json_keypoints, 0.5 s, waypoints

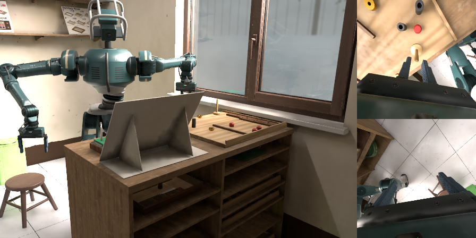R 281 -380 683, 0 0 -100, 0 -100 0, 110. L 200 436 908, 0 0 -100, -36 -93 0, 28. Base. Camera 1866 144 1244, -96 14 -25, 15 99 2
{"right": {"points": [281.1, -380.5, 803.5, 281.1, -315.5, 683.5, 281.1, -445.5, 683.5]}, "left": {"points": [200.0, 435.8, 1028.3, 191.1, 413.3, 908.4, 208.2, 458.2, 908.3]}, "base": [0.0, 0.0, 0.000]}

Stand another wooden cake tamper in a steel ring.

{"left": {"points": [198.4, 434.8, 992.2, 190.4, 413.3, 872.1, 207.1, 457.2, 872.3]}, "base": [-0.2, 0.2, 0.000]}
